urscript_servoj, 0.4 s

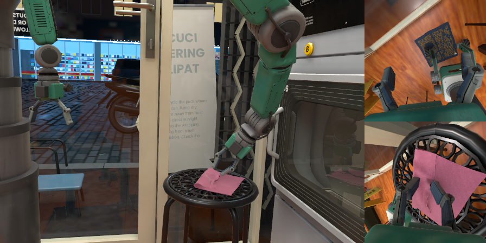R joints 63 39 57 48 -14 -39 -22, 542 -387 496, 16 54 -83, -23 -79 -56, 25. L joints 110 -9 10 102 -36 -10 48, 441 172 630, 0 0 -100, 0 -100 0, 116. Torso joints 230. Base. Camera -419 -417 811, 97 17 -16, 18 -98 4
servoj([1.1030, 0.6744, 0.9948, 0.8316, -0.2424, -0.6852, -0.3879]) # right
rq_move(200) # right
servoj([1.9201, -0.1655, 0.1697, 1.7718, -0.6281, -0.1754, 0.8334]) # left
rq_move(0) # left
set_torso([0.230])
set_base([0.000, 0.000, 0.0000])

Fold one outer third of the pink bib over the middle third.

servoj([1.4997, 0.6055, 0.4507, 1.2678, -0.5340, -0.3658, 0.1711]) # right
servoj([1.9193, -0.1631, 0.1699, 1.7712, -0.6289, -0.1757, 0.8321]) # left
set_base([0.000, 0.000, 0.0005])
